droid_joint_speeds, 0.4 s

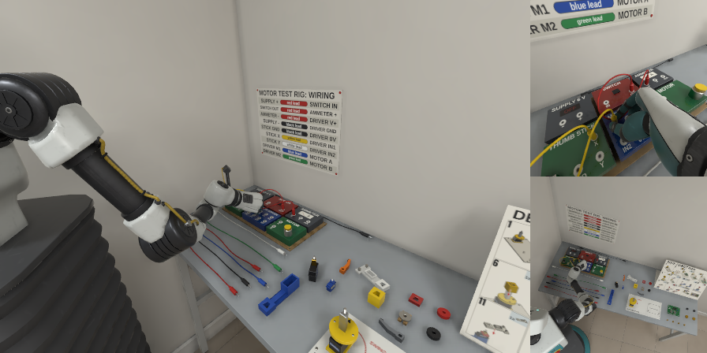R joints -1 25 75 -28 -51 133, 447 -535 54, 65 -11 -75, -16 -99 0, 0, tips 18 37 124, 17 56 125, 7 44 67, -10 40 60, -21 40 54. Torso joints 452. Base. Camera -459 -511 580, 91 -7 -41, -11 -99 -7

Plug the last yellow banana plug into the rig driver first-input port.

[0.02, -0.01, -0.06, -0.02, 0.04, 0.02, 1.00, 0.001, 0.001, 0.003, 0.000, 0.000, 0.000, 0.000, 0.003, -0.008, 0.000, 0.005, -0.008, -0.001, 0.004, -0.007, 0.000, 0.000, 0.000, 0.000]
